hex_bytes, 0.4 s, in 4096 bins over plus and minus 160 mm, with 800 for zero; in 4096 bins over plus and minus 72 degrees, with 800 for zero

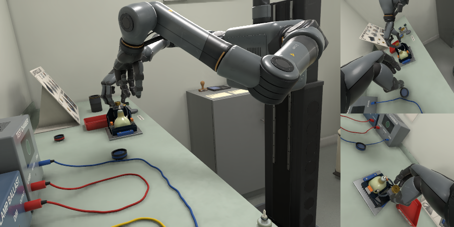R -232 204 1007, 1 100 1, -74 1 -67, 32, tips 17 22 124, 26 71 125, 6 71 124, -13 40 67. L -122 133 771, 0 100 0, 57 0 -82, 30, tips 17 -24 123, 26 -70 125, 6 -71 125, -13 -40 67. Base. Camera 322, -3 26 96, 99 10 0

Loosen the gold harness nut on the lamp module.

7F97FA7FA808804D29B627FF83E8008007CC8018007CF7FF8008008008057FD7FD800800800AE2800800800800800800800800800800800800800800800
